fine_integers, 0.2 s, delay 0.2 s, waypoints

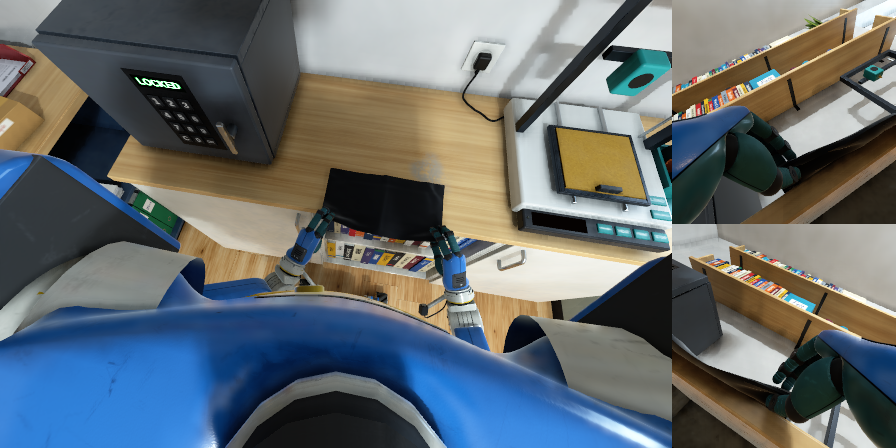R 354 -198 878, 89 39 -22, 20 9 97, 15, tips 15 32 124, 21 62 126, 4 62 125. L 354 71 878, 90 -37 -23, -21 9 -97, 8, tips 15 -36 124, 21 -57 125, 4 -60 125. Base. Camera 106 10 1491, 36 6 -93, 17 -99 0
35367,-19822,87815,11116,17051,13585,1503,1505,3173,12394,2097,6167,12558,439,6186,12525,35413,7140,87816,-11340,16888,-13342,758,1539,-3612,12358,2098,-5697,12481,392,-6042,12496,0,0,0

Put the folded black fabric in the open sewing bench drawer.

35368,-19821,87814,11135,17089,13558,1501,1523,3250,12403,2094,6156,12490,439,6177,12527,35322,7067,87716,-11342,16890,-13342,815,1547,-3510,12351,2094,-5674,12394,395,-6034,12513,-31,34,-5
